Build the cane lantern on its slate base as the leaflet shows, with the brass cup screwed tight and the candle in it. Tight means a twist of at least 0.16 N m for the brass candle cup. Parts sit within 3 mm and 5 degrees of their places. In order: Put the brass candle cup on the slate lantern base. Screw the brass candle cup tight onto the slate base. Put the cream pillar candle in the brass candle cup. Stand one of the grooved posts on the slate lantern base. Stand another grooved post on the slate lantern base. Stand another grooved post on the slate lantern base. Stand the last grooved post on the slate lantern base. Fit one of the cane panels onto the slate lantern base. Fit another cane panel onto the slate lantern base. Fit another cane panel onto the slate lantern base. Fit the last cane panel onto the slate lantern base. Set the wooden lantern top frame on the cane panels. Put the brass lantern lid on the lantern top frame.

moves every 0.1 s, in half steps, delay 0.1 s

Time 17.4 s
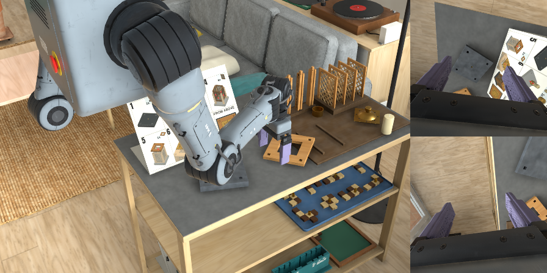C536 R541719529499600498451501587094e496661451 L466709567501600501452499588094e393661513

hold
R495500493
R488500485500500500497
R475504469
R465504456500500500496
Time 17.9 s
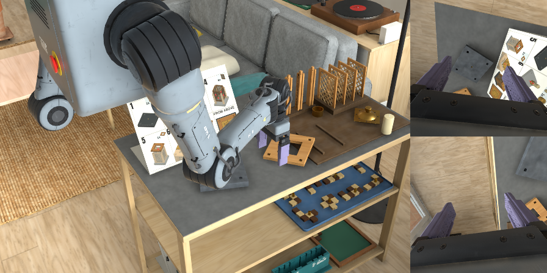C536 R539719527499600498451501587091e495661449 L466709567501600501452499588094e394661513

R456506442
R450504434500500500497
R447504431
R447504431500500500497
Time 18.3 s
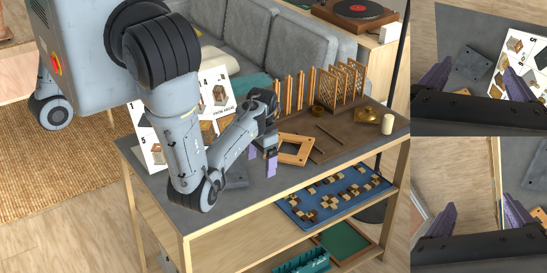C536 R527720511500600499451501587084e484667432 L466709567501600501452499588094e394661513

R447504431
R445506432498500501497
R445508432
R447506431500500500497
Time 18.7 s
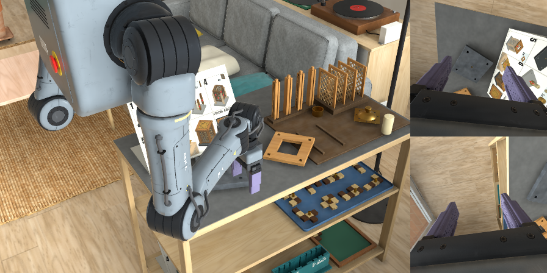C536 R517721498500600498451501587078e478667419 L466709567501600501452499588094e394661513

R446504429
R444504430498500501497
R445504432
R445504432501500502497
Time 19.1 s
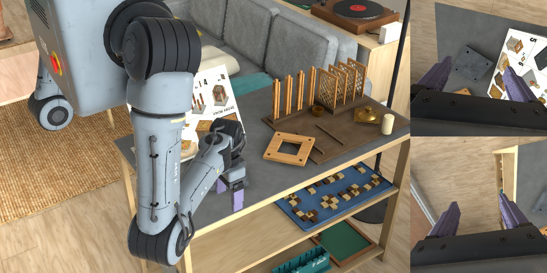C536 R504722482500600498451502587072e471664401 L466709567501600501452499588094e394661513

R444504430
R446504429500500500500
R453502437
R459502445500500500497
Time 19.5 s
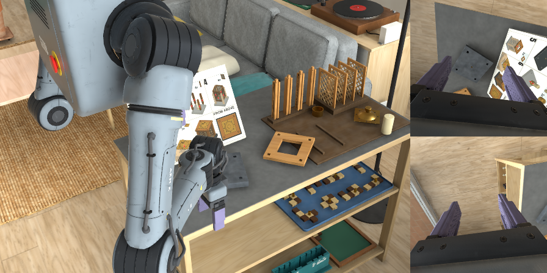C536 R492723467499600499451501587069e468657383 L466709567501600501452499588094e394661513

R467502459
R479502474
R489500489
hold
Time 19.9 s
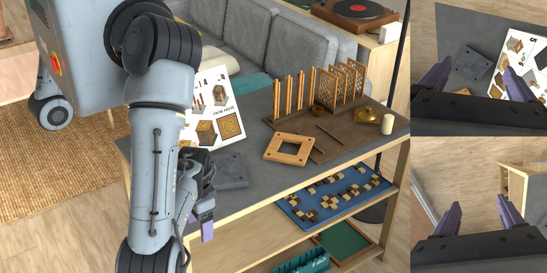C536 R486723459499600499451501587066e471650372 L466709567501600501452499588094e394661513

hold
hold
B501500502
B502499507
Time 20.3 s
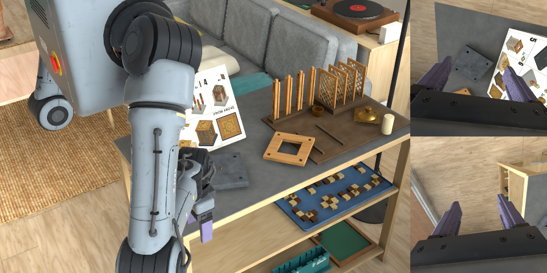C536 R486723459499600499451501587066e471650372 L466709567501600501452499588094e394661513

B505497513
B507496520
R502500499 B510495527
B512493534
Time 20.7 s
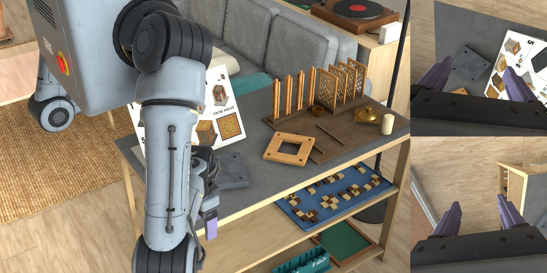C536 R489723461499600499447501585066e477650373 L464709568501600501448499586094e394661511

B514492540
B516491545
B519491551
B521490556
